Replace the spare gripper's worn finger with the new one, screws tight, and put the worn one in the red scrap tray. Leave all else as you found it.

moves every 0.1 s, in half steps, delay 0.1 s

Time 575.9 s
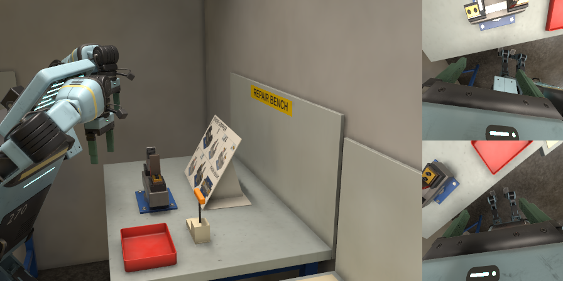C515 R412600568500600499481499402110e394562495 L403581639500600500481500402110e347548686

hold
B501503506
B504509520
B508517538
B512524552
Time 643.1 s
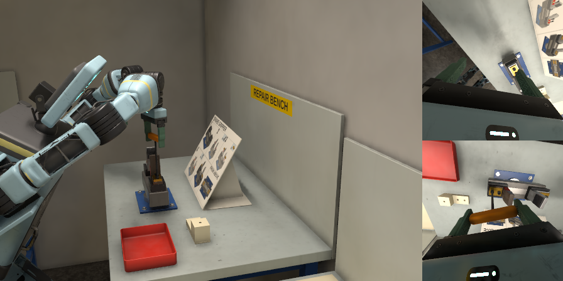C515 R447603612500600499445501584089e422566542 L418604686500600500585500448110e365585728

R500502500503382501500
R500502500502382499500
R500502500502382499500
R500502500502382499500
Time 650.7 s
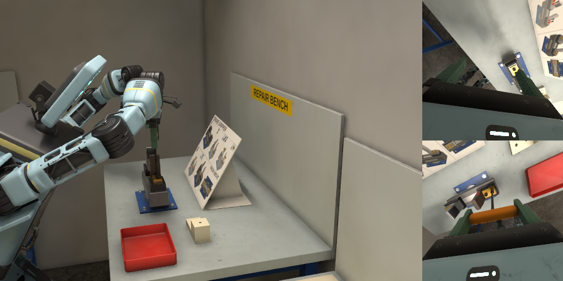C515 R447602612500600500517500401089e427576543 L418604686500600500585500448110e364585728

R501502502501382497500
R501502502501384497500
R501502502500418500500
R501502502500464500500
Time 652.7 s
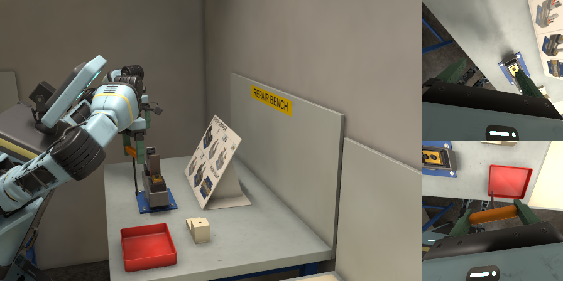C515 R436599558501600501550500413089e418571490 L418604686500600500585500448110e364585728

R479504395498530501500e449520418
R479504400498530501500e448524425
R481502410498528501500e449522435
R485502423500522500500
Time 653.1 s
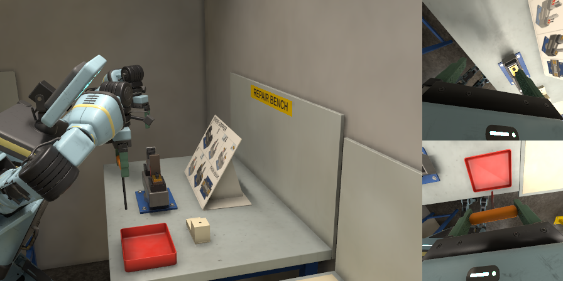C515 R433600538500600500531500405089e407576471 L418604686500600500585500448110e364585728

R488502440500518500500
R493502455498514501500
R496500476498508501500
hold
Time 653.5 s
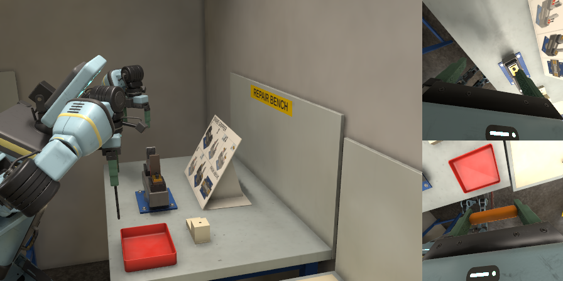C515 R430600523500600500517500401089e399580462 L418604686500600500585500448110e364585728

R500500500
hold
B500500499
B500500490
B499500473
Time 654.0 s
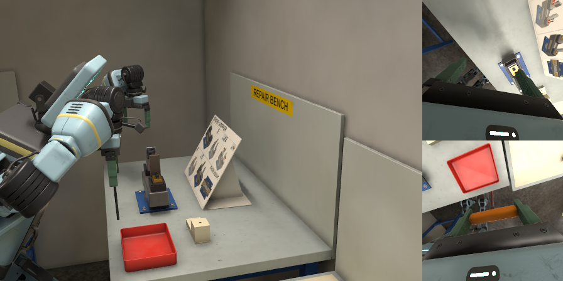C515 R429601523500600500516500401089e398581462 L419604686500600500585500448110e365585728

B499500455
B498499443
B498499439
B498500443
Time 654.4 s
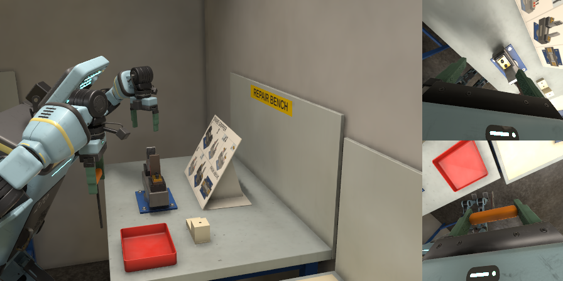C515 R419601509500600500502500400089e382581454 L431604672500600500577500436110e381585723

B499500452
B499500467
B500500486
hold
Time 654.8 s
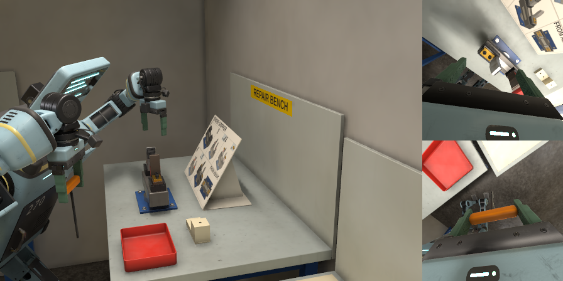C515 R408601498500600500489500401089e362581448 L441604659500600500568500427110e399585714

hold
hold
hold
hold
L503506472500476500460e519502489
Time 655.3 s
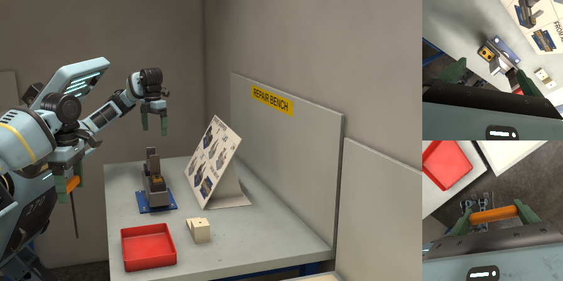C515 R408600499500600500490500401089e361581448 L441604659500600500569500427110e400585714

L506514440500450500460e540498473
L508518415500432500460
L508520406498422501471
L506520403498416501500
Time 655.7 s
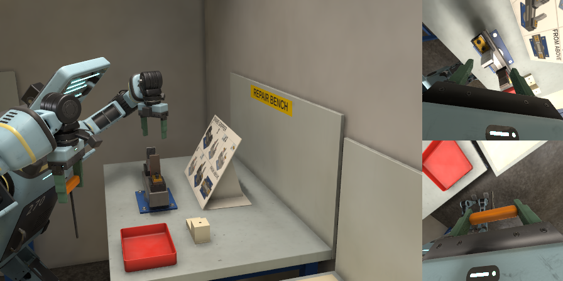C515 R408601499500600500489500401089e361581448 L442606648500600501588500452074e407584709

L506522407500420500500
L507524418500430500500e532468450
L505524434497444499500
L503528463497466499500
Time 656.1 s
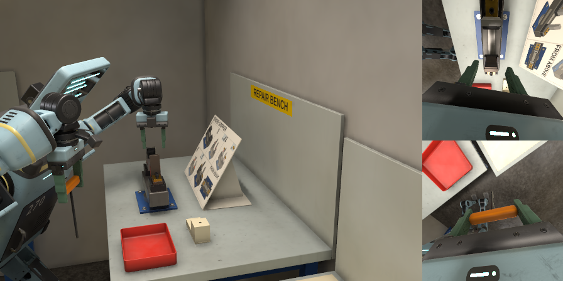C515 R408601499500600500489500401089e361581448 L443611628500600501600500508060e416577697

L501534488
L502524499
L500508500500500500500
hold
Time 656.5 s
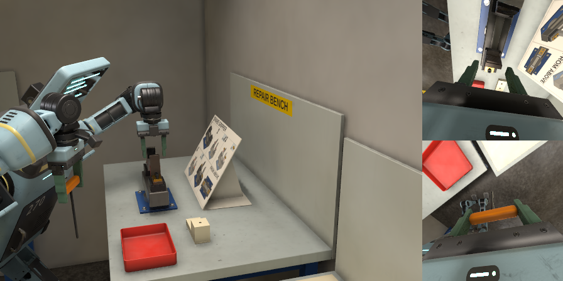C515 R408601499500600500489500401089e361581448 L444617623500600500597500523060e418577694

hold
hold
L500520504
L498538505499498498500
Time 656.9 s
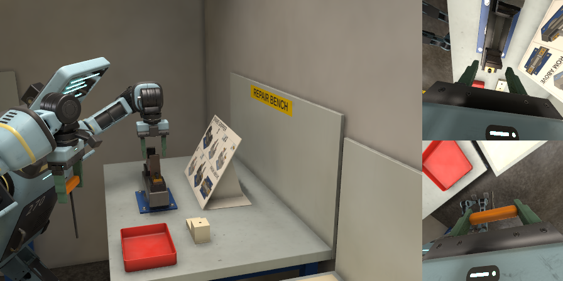C515 R408600499500600500489500401089e361581448 L444617623500600500597500524060e418577694

L498544505
L497540503
L498534501e500508504
L500524500
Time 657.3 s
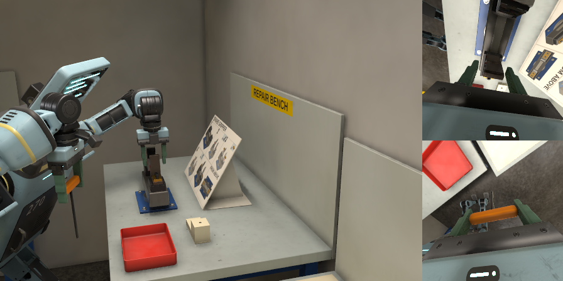C515 R408600499500600500489500401089e361581448 L443626624501600500597499525060e418581696

L500512500
L500504500
hold
hold
L500500500500500500460
